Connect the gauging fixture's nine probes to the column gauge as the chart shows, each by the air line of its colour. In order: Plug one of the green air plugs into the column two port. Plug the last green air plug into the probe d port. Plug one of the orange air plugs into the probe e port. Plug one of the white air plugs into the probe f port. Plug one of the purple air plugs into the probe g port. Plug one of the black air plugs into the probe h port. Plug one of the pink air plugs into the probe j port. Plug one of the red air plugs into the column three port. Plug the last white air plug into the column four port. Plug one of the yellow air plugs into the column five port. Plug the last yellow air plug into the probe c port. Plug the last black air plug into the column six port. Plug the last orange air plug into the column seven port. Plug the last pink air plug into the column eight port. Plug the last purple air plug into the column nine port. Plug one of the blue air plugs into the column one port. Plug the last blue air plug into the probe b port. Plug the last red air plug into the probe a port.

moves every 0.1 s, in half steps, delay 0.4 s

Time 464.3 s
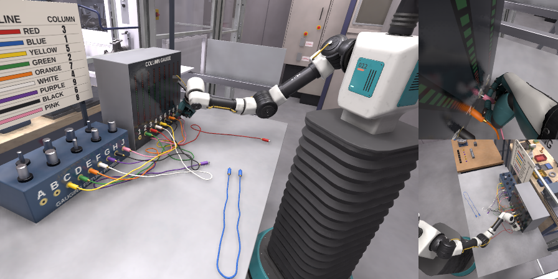C529 R471618510448585492524524594001t517535606i519557609m507544565r490542558l478541553e570585488

hold
R499492497
R496492498
hold
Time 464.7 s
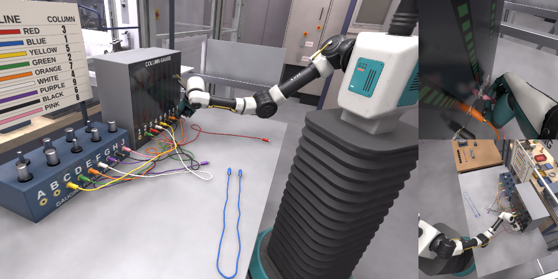C529 R471618510448585492524524594001t517535606i518558609m507545563r490543556l478542551e569585488

R494492498
hold
hold
R497492497
hold
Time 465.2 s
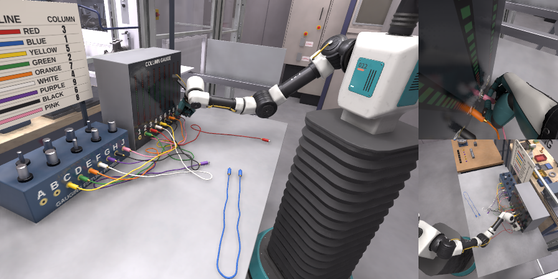C529 R470617510448585492524524594001t517535606i518558609m507545563r490543556l478542551e569585488

hold
R495492496t501510494i503487492m500500501l501500501
R493492497t502517490i504482488r500500501
R489490495t503518489i505480486r500501500
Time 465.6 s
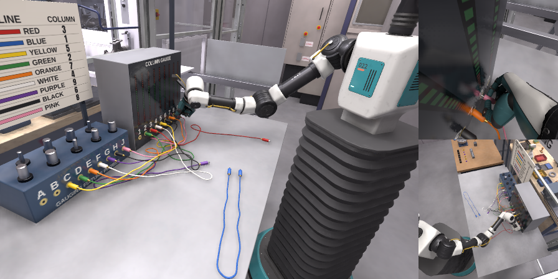C529 R470617510448585492524524594001t517535606i518558609m507545563r490543556l478542551e569584488

R486490497
R482490497m500500499r500500499l500500499
R479488498
R480488496
